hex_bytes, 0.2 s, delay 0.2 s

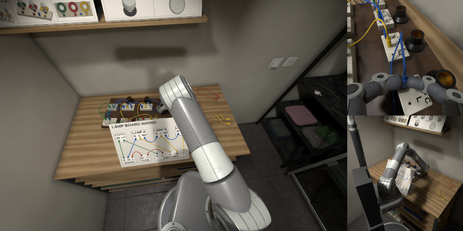R -107 810 662, -70 66 29, 38 0 93, 5, tips 0 -16 157, 30 125 157, 0 12 159, -30 122 159. Base. Head 16 55. Camera 876, 0 82 57, 100 0 0

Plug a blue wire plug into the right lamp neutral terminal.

7E57FB7F17FD7E67FFFFF800800800800800800800800800800800800800800800800800
